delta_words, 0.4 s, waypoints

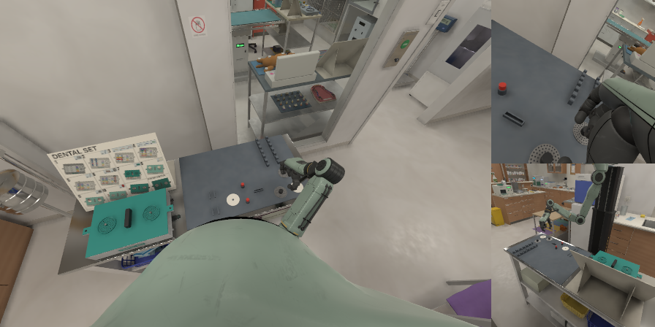R 185 722 414, -15 99 -6, -29 2 96, 36, tips 21 18 137, 20 94 138, 8 52 89, -14 48 80. Base. Camera 1699, 0 82 57, 100 0 0

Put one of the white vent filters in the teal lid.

R right 70 down 40 away 20 tipaway 1 tipright 2 open 1t500500500i500500500m500500500r500500499
